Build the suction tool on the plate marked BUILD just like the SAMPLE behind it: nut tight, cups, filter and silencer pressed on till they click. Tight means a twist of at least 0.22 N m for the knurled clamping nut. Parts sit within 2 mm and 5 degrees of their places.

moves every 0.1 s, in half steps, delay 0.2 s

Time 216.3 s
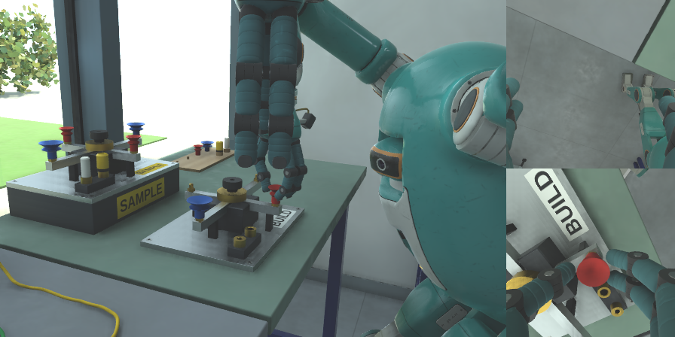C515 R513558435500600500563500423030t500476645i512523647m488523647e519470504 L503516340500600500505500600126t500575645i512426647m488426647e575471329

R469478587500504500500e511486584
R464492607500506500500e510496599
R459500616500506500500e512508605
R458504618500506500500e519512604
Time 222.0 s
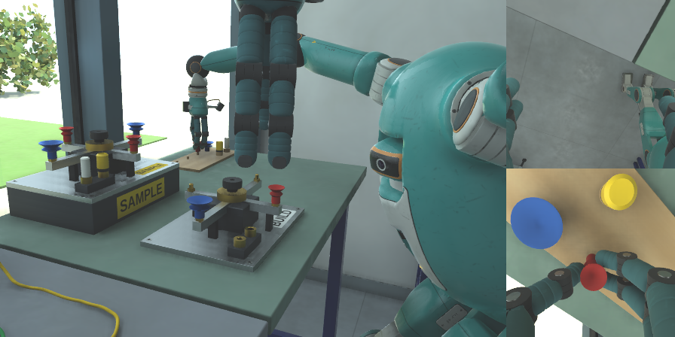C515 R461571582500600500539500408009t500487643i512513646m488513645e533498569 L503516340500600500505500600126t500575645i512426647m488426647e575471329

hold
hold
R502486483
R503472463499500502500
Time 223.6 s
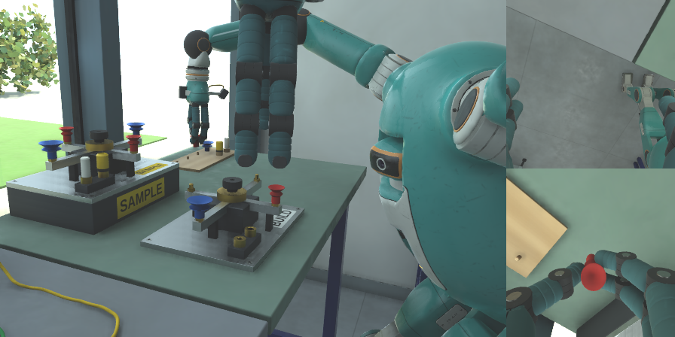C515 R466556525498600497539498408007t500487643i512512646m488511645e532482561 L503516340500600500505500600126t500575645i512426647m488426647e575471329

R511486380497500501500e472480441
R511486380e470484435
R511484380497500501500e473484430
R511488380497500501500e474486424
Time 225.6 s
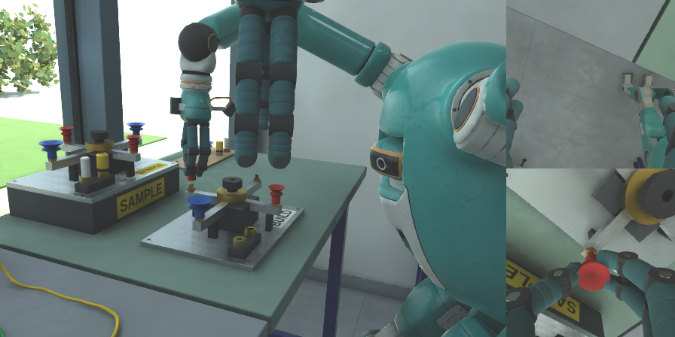C515 R473556452496600493539495408010t500486644i512514646m488512645e515478517 L503516340500600500505500600126t500575645i512426647m488426647e575471328

R500512500
R498510499
R500512500t500522489i500479490m500485493
R500514500i500480491m500485494
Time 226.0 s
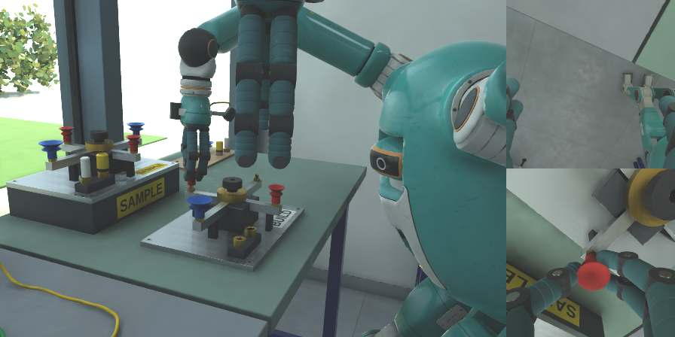C515 R473558452495600493539495408012t500485645i512514646m488513645e514479517 L503516340500600500505500600126t500575645i512426647m488426647e575471328

R500512500t500521490i500481491m500486494
Rt500522489i500479490m500484493
R500500500t500525487i500477489m500482492
Rt500526486i500476488m500480491
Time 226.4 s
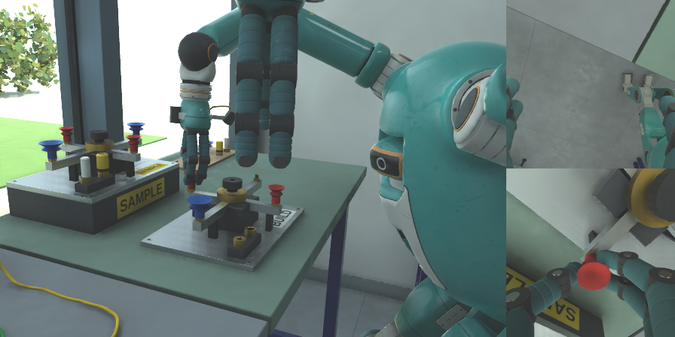C515 R473560452495600493539495408012t500485644i512514646m488514646e514480517 L503516340500600500505500600126t500575645i512426647m488426647e575471328

hold
hold
hold
hold
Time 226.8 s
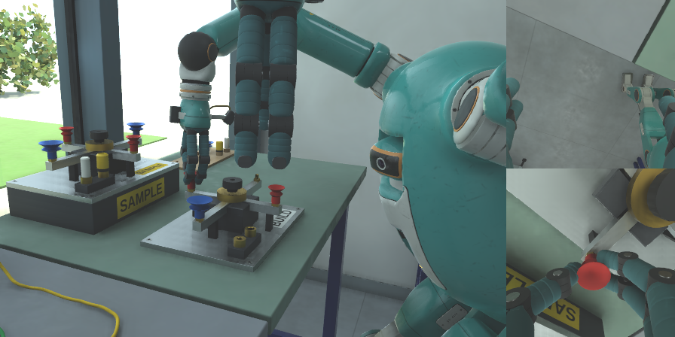C515 R473560452496600493539495408012t500485644i512514646m488514646e514480517 L503516340500600500505500600126t500575645i512426647m488426647e575471328

Rt500519491i500482492m500486494
Rt500506498i500495498m500496499
Rt500499500i500501500m500501500
Rt500498500i500502500m500502500
Rt500497500i500503500m500503500
Rt500496500i500505500m500504500
Rt500492500i500508500m500507500
Rt500494500m500507500
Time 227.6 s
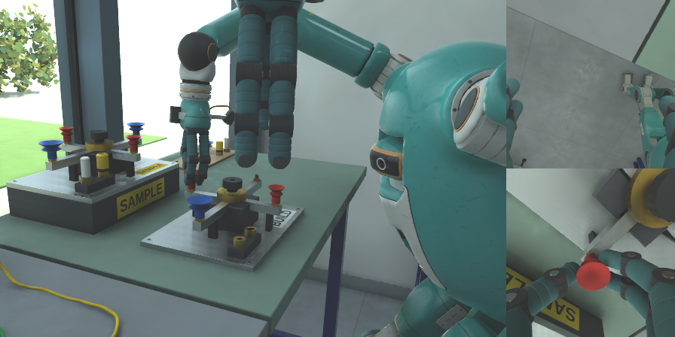C515 R473560452496600493539495408019t500481645i512517647m488517646e514480517 L503516340500600500505500600126t500575645i512426647m488426647e575471329

Rt500496501i500504500m500504501
hold
R500496500503502499500t500497500i500503500m500503500
R500488500505502498500t500497500m500503500
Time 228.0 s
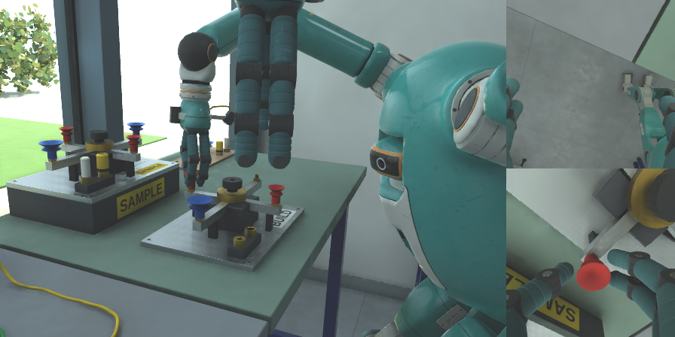C515 R473560452496600493539495408032t500475645i512524647m488524646e514480517 L503516340500600500505500600126t500575645i512426647m488426647e575471329

R500478500507500495500
R499472497508500493500
R499474497507500495500
R500486500505500498500
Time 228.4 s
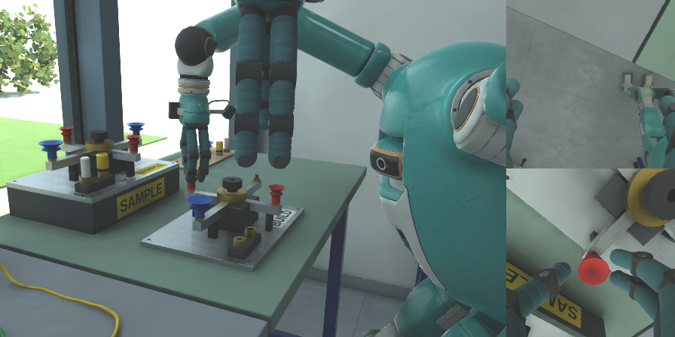C515 R473557452498600497538498408037t500472645i512526647m488526647e514479515 L503516340500600500505500600126t500575645i512426647m488426647e575471329

R499494502503500499500
hold
Rt500505500i500495500m500495500
hold
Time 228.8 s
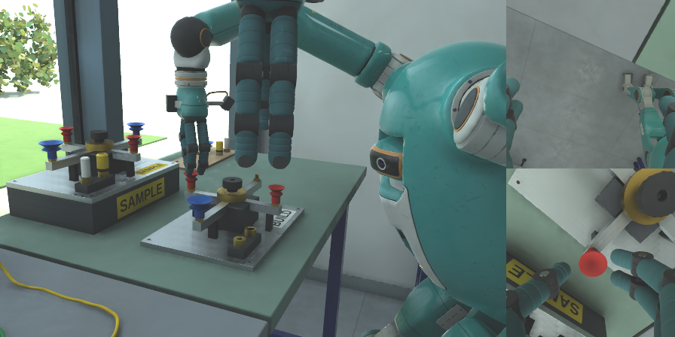C515 R473554452500600500538500407037t500472645i512527647m488527647e514479513 L503516340500600500505500600126t500575645i512426647m488426647e575471329

Ri500495500m500495500
Rt500505500i500495500m500495500
Rt500505500i500495500m500495500
Ri500495500m500495500
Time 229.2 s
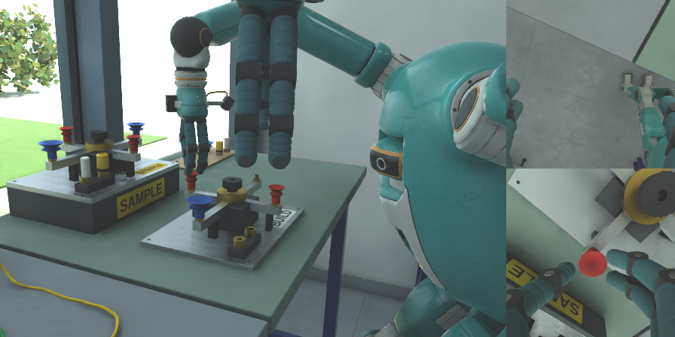C515 R473554452500600500538500407028t500477645i512522647m488522647e514479513 L503516340500600500505500600126t500575645i512426647m488426647e575471329

Rt500505500i500495500m500495500
Rt500505500i500495500m500495500
Ri500495500m500495500
Rt500505500i500495500m500495500
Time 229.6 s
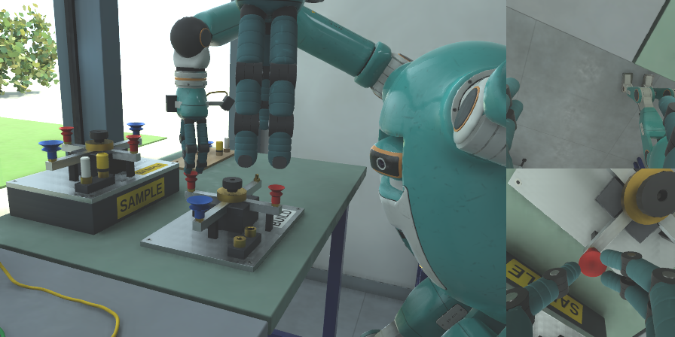C515 R473554452500600500538500407017t500483645i512516647m488516647e514479513 L503516340500600500505500600126t500575645i512426647m488426647e575471329

Rt500505500i500495500m500495500
Ri500495500m500495500
Rt500505500i500495500m500495500
Rt500505500i500494500m500495500
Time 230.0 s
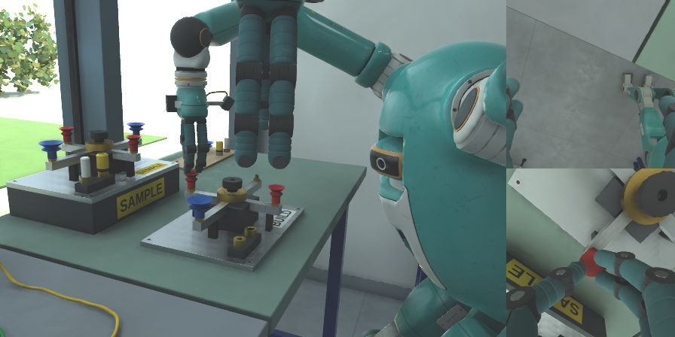C515 R473554452500600500538500407006t500488645i512511647m488511647e514479513 L503516340500600500505500600126t500575645i512426647m488426647e575471329

Rm500495500
Rt500504498i500496498m500496498
Rt500514493i500488495m500488495
Rt500524485i500480489m500480489
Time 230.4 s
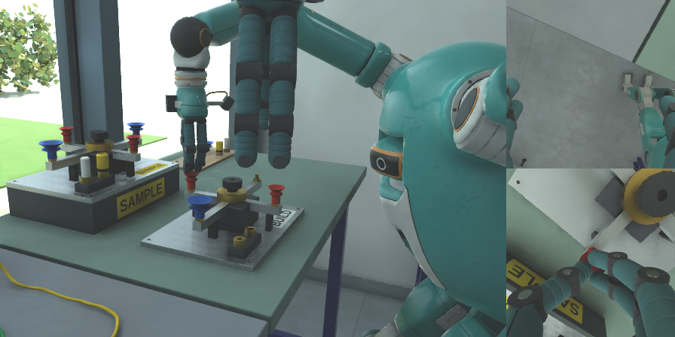C515 R473554452500600500538500407000t500493645i512505647m488506647e514479513 L503516340500600500505500600126t500575645i512426647m488426647e575471329

Rt500525485i500480489m500480489
R500502500t500517490i500486493m500486493
R500504500t500510495i500492496m500492496
R500508500t500503499i500497499m500497499
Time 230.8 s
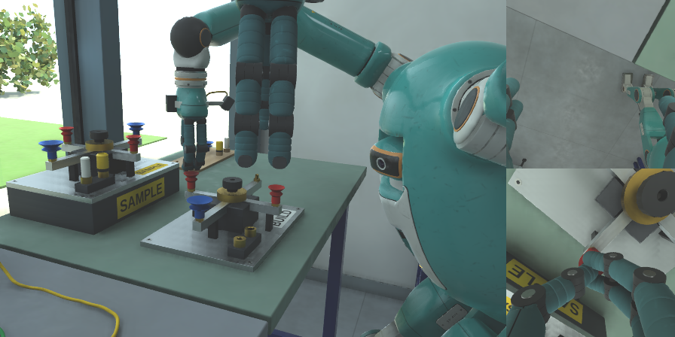C515 R473554452500600500538500407000t500498643i512501645m488501645e514479513 L503516340500600500505500600126t500575645i512426647m488426647e575471329

R501510498t500497501i500502501m500502501
R500512500
R500516500
R500522500
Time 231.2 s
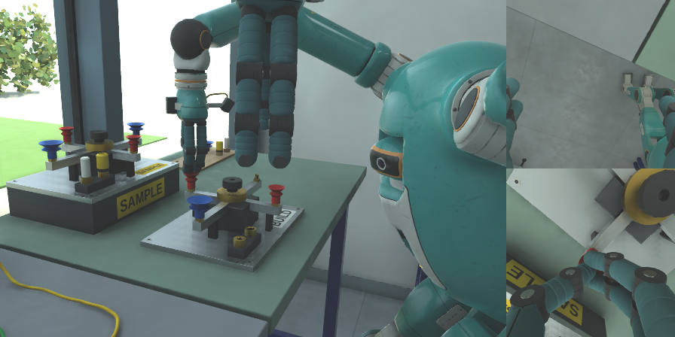C515 R473555452500600500538500407000t500495644i512502645m488502645e514479513 L503516340500600500505500600126t500575645i512426647m488426647e575471329

R500524500
R499526502t500500499
Ri500503502
Rm500503502
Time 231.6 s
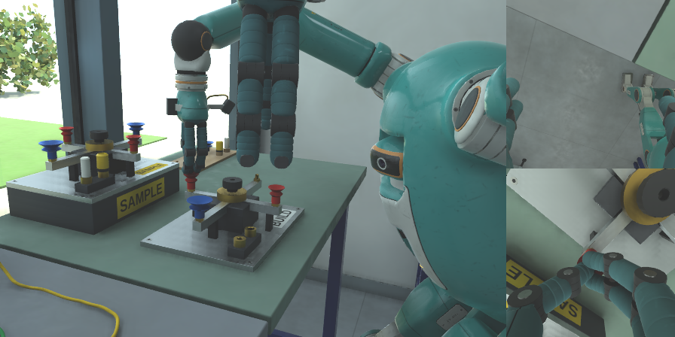C515 R473555452499600500538500407000t500494644i512501644m488501644e514480513 L503516340500600500505500600126t500575645i512426647m488426647e575471328

Ri500504502
Rm500504502
R498524504
hold
R498520504
R498512504
R498502504e502496496
R499496502t500499500i500504502e504492497
R500490500i500504502m500503502
Rt500492501i500509502m500509502
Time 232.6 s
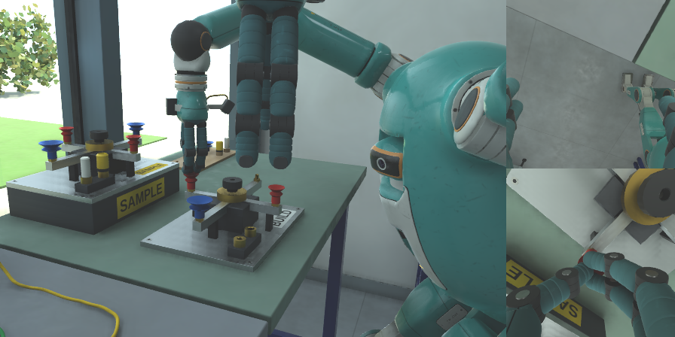C515 R473555452500600500538500407000t500494643i512502644m488502645e514479512 L503516340500600500505500600126t500575645i512426647m488426647e575471329

Rt500482502i500519502m500519502
Rt500478502i500523501m500523501
Rt500483501
hold
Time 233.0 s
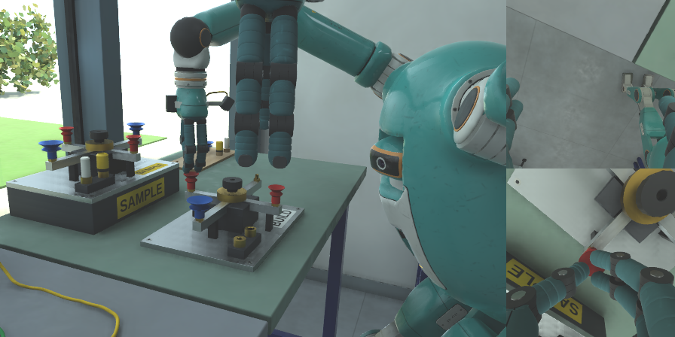C515 R473554452500600500538500407006t500487644i512511647m488510647e514479512 L503516340500600500505500600126t500575645i512426647m488426647e575471328

Rt500497500i500504500
hold
R500502500
R500512500t500501500i500499500m500500499
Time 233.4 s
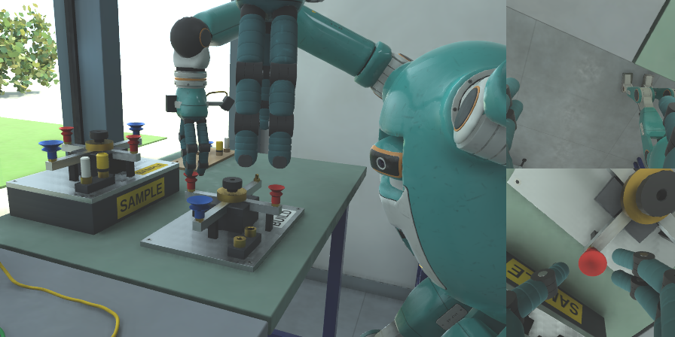C515 R473554452500600500538500407040t500471645i512528647m488528647e514479512 L503516340500600500505500600126t500575645i512426647m488426647e575471328

R500524500i500499499m500499499
R500528500
R499524502t500501500
R502514501
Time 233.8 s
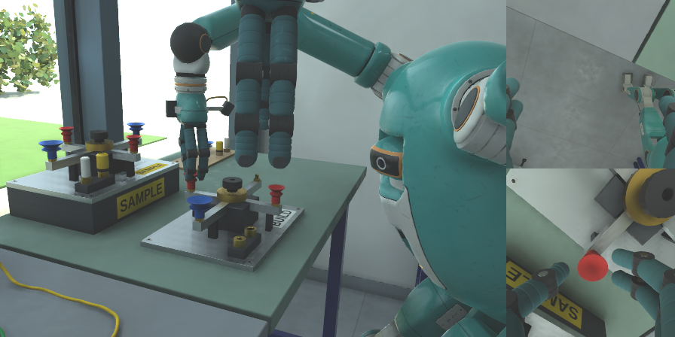C515 R473557452500600500538500407039t500471645i512527647m488528647e514480512 L503516340500600500505500600126t500575645i512426647m488426647e575471328

R500506500
R500500500
Rt500505500i500496500m500495500
hold
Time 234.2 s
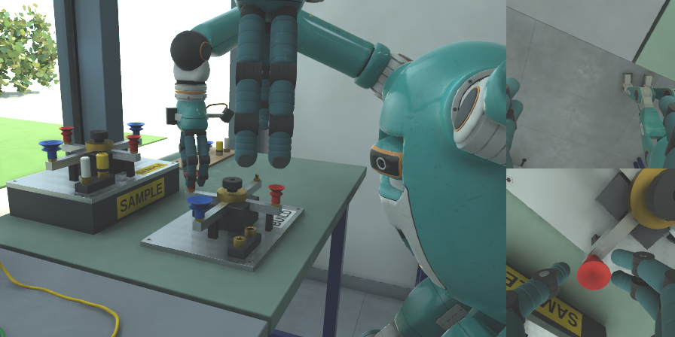C515 R473560452500600500538500407038t500472645i512527646m488527646e513481512 L503516340500600500505500600126t500575645i512426647m488426647e575471328

Rt500505500i500496500
Rt500505500i500496500m500495500
Rt500505500i500496500m500496500
Rt500505500i500496500m500496500
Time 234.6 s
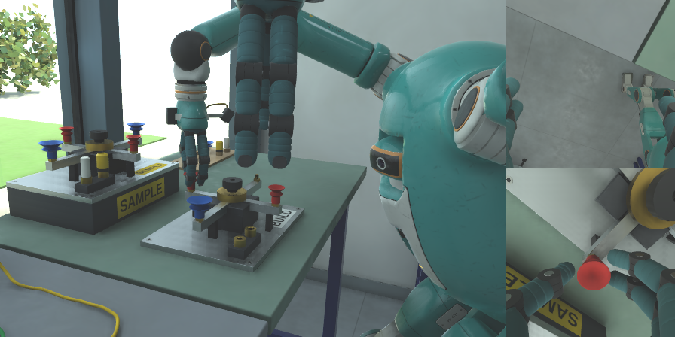C515 R473560452500600500538500407029t500477645i512523646m488523646e513481512 L503516340500600500505500600126t500575645i512426647m488426647e575471328

Rt500505500i500496500m500496500
Rt500505500i500496500m500496500
Rt500505500i500496500m500495500
Rt500499500i500496500m500501500
Rt500499500i500496501m500501500
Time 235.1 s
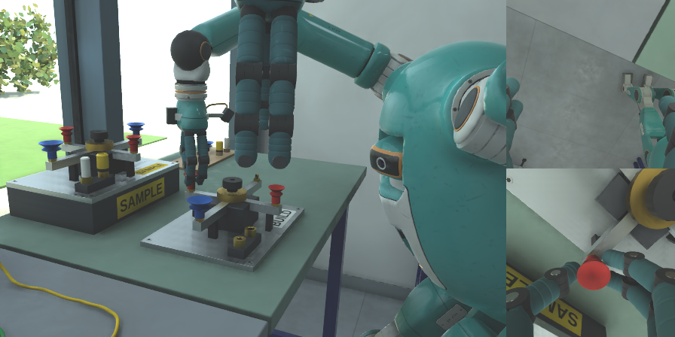C515 R473560452500600500538500407018t500483646i512518646m488518647e513481512 L503516340500600500505500600126t500575645i512426647m488426647e575471328

Rt500504499i500499500m500496499
Rt500511496i500496498m500492497
Ri500495497m500491497
Rt500511496i500493497m500491497
Rt500511496m500491497
hold
hold
R500498500t500513495i500491497m500489497
R500496500t500520490i500485494m500483493
Rt500523488i500483493m500481492
Rt500524487i500482492m500479491
Rt500527485i500480491m500477490
Rt500529483i500478490m500475489
Rt500531482i500477489m500474488
hold
R500500500
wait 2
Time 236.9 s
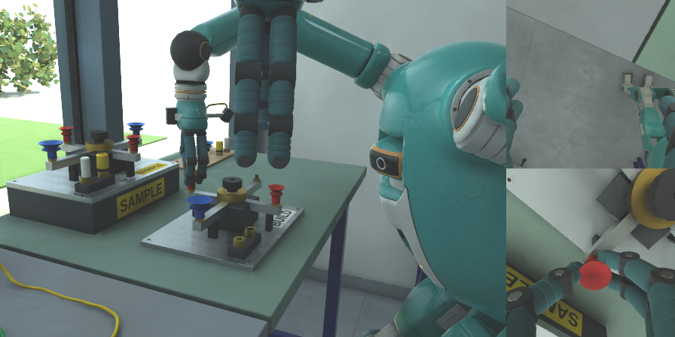C515 R473560452500600500538500407012t500486645i512515646m488517646e513481513 L503516340500600500505500600126t500575645i512426647m488426647e575471328

hold
Rt500526485i500480491m500477490
Rt500512495i500491497m500490497
Rt500499500i500501500m500501500
Rt500498500i500502500m500502500
Rt500497500i500503500m500503500
Rt500497500i500504500m500503500
Rt500493500i500506500m500505500
Rt500494500i500506500
Ri500503500m500501500
hold
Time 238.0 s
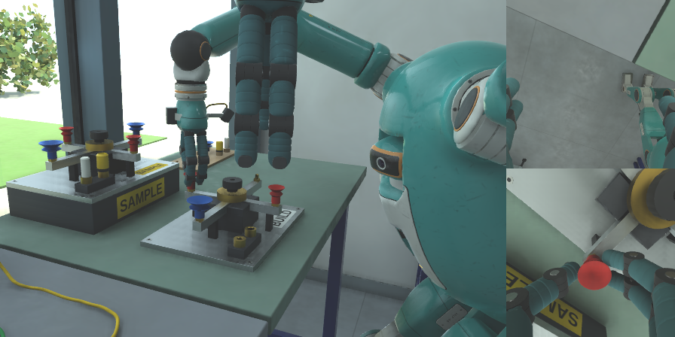C515 R473560452500600500538500407023t500481645i512520646m488521647e513481513 L503516340500600500505500600126t500575645i512426647m488426647e575471328

R500498500t500497500i500502500m500502500
R500480500t500495500i500504500m500504500
R501456503t500497500i500503500m500503500
R499452533500502500500t500490500i500510500m500510500
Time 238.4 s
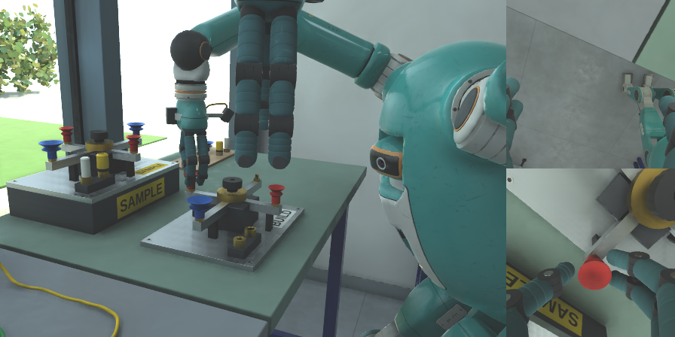C515 R473560452500600500538500407030t500476645i512523646m488523647e513481513 L503516340500600500505500600126t500575645i512426647m488426647e575471328

R498464571500504500500t500491500i500509500m500509500e518474558
R495482603500506500500e522478581
R495494621500506500500i500504500e523490592
R495502625501508498500e528498595
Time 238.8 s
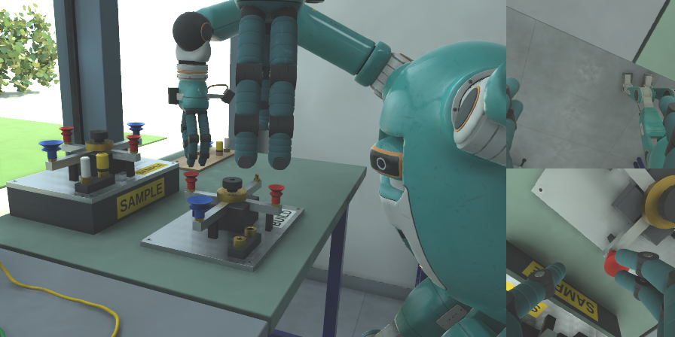C515 R472551459500600500537500407046t500468645i512531646m488531647e515477519 L503516340500600500505500600126t500575645i512426647m488426647e575471328

R495506625501508498500e531504590
R495506625500508500500e536506588
R494506627500510500500e537510582
R495506625502510501500e537512573
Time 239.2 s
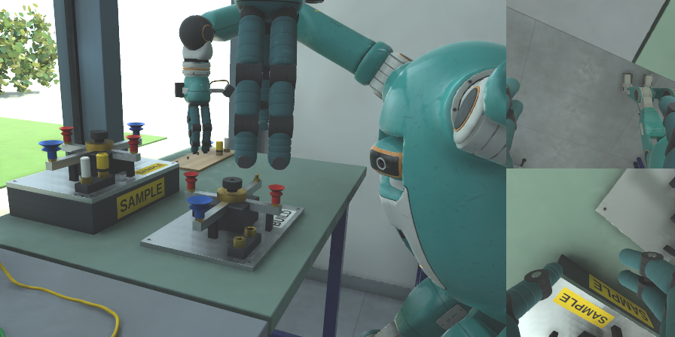C515 R471551489500600500531500405053t500464645i512534646m488534647e521476539 L503516340500600500505500600126t500575645i512426647m488426647e575471328

R495506625503510499500e538514566
R496506623501508498500e539514560
R494506627500510500500e539516556
R494506627500510500500e538516549
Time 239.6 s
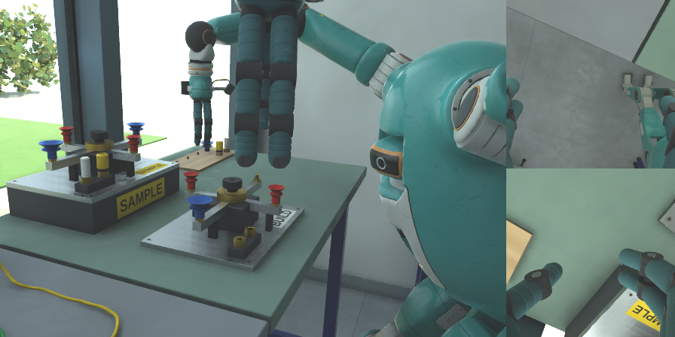C515 R470552516500600500524500403053t500464645i512535646m488534647e530478556 L503516340500600500505500600126t500575645i512426647m488426647e575471328

R495504625502510501500e533518541
R495504625502510501500e529516535
R495506625502508501500
R495506625500508500500
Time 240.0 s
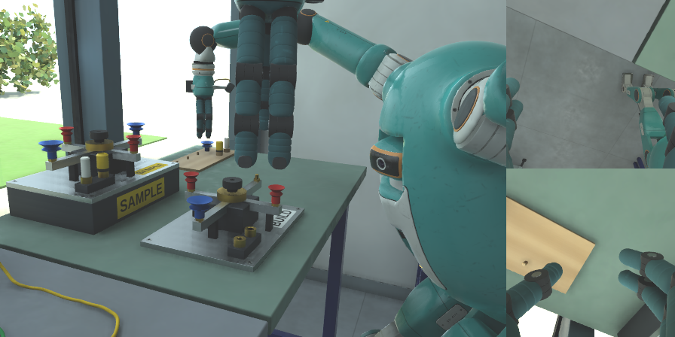C515 R469553543500600500517500401053t500464645i512535646m488535647e538482567 L503516340500600500505500600126t500575645i512426647m488426647e575471328

R494506627500508500500
R493508624502508501500e502518510
R496512623502508501500e492518503
R495518612502508501500
